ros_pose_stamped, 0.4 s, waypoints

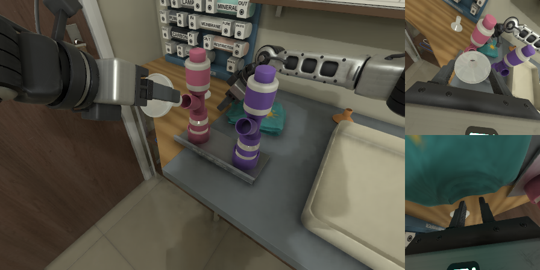R 618 -227 36, 38 41 -83, -73 69 0, 30. L 417 -12 220, 55 -61 -58, -61 -76 22, 75. Base. Head -15 43. Camera 120 -21 392, 71 -19 -68, -26 -97 0
right_pose: {position: {x: 0.6176, y: -0.2273, z: 0.0357}, orientation: {x: -0.377, y: 0.879, z: 0.117, w: 0.267}}
right_gripper: {position: 0.0295}
left_pose: {position: {x: 0.4166, y: -0.0122, z: 0.2205}, orientation: {x: 0.852, y: -0.248, z: 0.392, w: 0.241}}
left_gripper: {position: 0.0750}
base: {forward: 0.0000, left: 0.0000, turn_left: 0.000}
head: {pan: -0.260, tilt: 0.752}

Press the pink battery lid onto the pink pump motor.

right_pose: {position: {x: 0.6201, y: -0.2570, z: 0.0356}, orientation: {x: -0.378, y: 0.879, z: 0.116, w: 0.267}}
left_gripper: {position: 0.0650}
base: {forward: -0.0001, left: 0.0000, turn_left: 0.000}
